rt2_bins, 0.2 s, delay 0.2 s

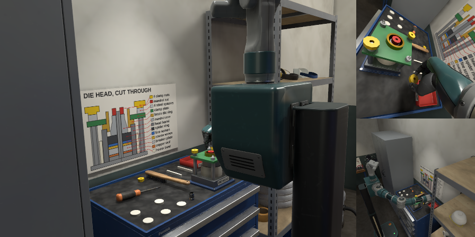R 542 -442 124, 1 0 -100, 37 93 0, 11, tips 15 29 124, 15 67 125, 6 44 63, -10 41 57, -21 40 52. Base. Camera -296 634 496, 69 -70 -16, -72 -70 -4

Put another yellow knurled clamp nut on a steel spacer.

0 119 145 142 129 128 175 255 128 128 128 128 128 128 128 128 128 128 128 128 128 128 128 128 128 128
